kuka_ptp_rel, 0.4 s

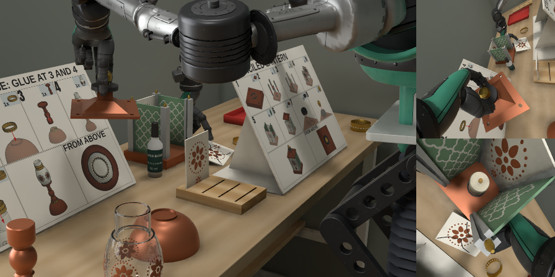R joints 85 15 -122 38 113 -64 10, 561 -189 30, -61 -11 -78, 77 14 -62, 32, tips 15 23 125, 24 71 125, 6 70 125, -10 41 66, -22 39 59. L joints 75 56 -62 88 96 -67 -29, 558 231 259, 0 0 -100, -58 82 0, 43, tips 15 -16 125, 23 -75 126, 6 -74 124, -10 -43 56, -22 -42 51. Torso joints 291. Camera -162 1192 525, 43 -85 -30, -89 -46 2

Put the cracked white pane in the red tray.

R: PTP_REL {A1 1.09, A2 2.27, A3 -0.56, A4 4.98, A5 -1.16, A6 1.33, A7 2.43}
R: GRIP(32.2)
L: GRIP(28.6)
